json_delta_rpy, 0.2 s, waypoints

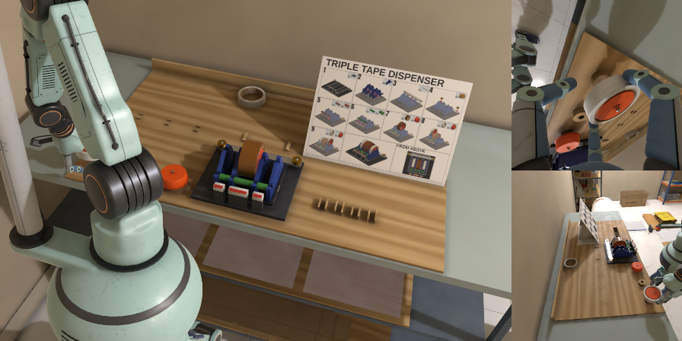R 237 302 79, 37 0 -93, 93 -1 37, 82, tips 0 -42 145, 49 21 147, -48 21 147. Base. Camera -612 -445 1035, 69 21 -69, 32 -95 3

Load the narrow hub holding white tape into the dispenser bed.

{"arm": {"position": {"x": 5.3, "y": -2.2, "z": 2.9}, "rotation": {"roll": 0.1, "pitch": 0.7, "yaw": -0.5}, "grip": 0.47, "thumb": {"thumb_x": 0.0, "thumb_y": -0.5, "thumb_z": 0.5}, "index": {"index_x": -16.5, "index_y": -2.6, "index_z": -1.1}, "middle": {"middle_x": 17.9, "middle_y": -3.0, "middle_z": -1.5}}}
